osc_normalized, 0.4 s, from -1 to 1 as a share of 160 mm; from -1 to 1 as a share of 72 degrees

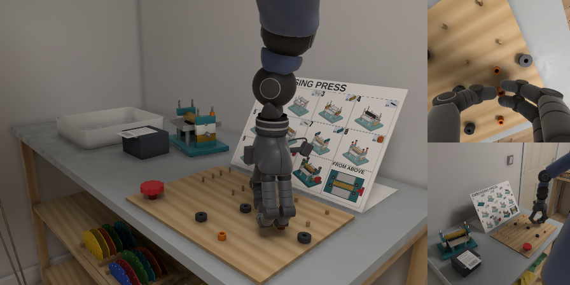R 575 -538 36, -1 0 -100, -44 -90 0, 2, tips 0 -14 158, 15 12 160, -15 10 159. Base. Camera 107 -975 389, 58 76 -29, 79 -61 0

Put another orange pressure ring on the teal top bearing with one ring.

[0.133, 0.362, 0.319, 0.000, 0.000, 0.000, 1.00, 0.000, 0.000, 0.000, 0.000, 0.000, 0.000, 0.000, 0.000, 0.000, 0.000, 0.000, 0.000]
